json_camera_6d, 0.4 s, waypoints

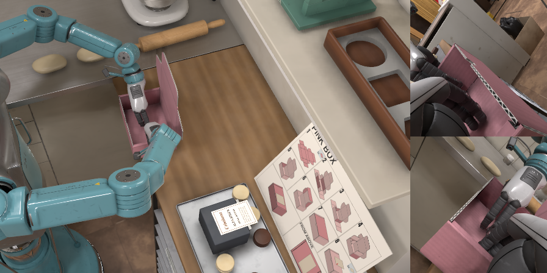R -164 33 1664, -4 55 84, -30 -81 51, 22, tips 15 31 123, 21 67 125, 4 68 125. L -208 -66 1746, 12 52 84, -27 -80 53, 37, tips 15 -21 124, 21 -73 125, 4 -72 125. Base. Camera 2353, 6 -55 -83
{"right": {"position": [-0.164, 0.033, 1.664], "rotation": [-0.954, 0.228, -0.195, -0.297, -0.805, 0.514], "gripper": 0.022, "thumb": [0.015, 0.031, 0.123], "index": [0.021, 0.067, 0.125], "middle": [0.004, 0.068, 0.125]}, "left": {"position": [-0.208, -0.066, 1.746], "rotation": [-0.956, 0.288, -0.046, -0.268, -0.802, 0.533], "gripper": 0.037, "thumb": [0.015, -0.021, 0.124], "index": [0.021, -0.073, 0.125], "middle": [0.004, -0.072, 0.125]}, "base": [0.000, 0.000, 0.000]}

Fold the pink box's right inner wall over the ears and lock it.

{"right": {"position": [-0.163, 0.035, 1.664], "rotation": [-0.954, 0.227, -0.195, -0.296, -0.808, 0.509], "gripper": 0.005, "thumb": [0.016, 0.043, 0.120], "index": [0.021, 0.057, 0.123], "middle": [0.004, 0.063, 0.124]}, "left": {"position": [-0.209, -0.063, 1.751], "rotation": [-0.957, 0.285, -0.047, -0.266, -0.810, 0.523], "gripper": 0.039, "thumb": [0.015, -0.021, 0.124], "index": [0.022, -0.078, 0.126], "middle": [0.004, -0.073, 0.125]}, "base": [0.000, 0.000, 0.000]}
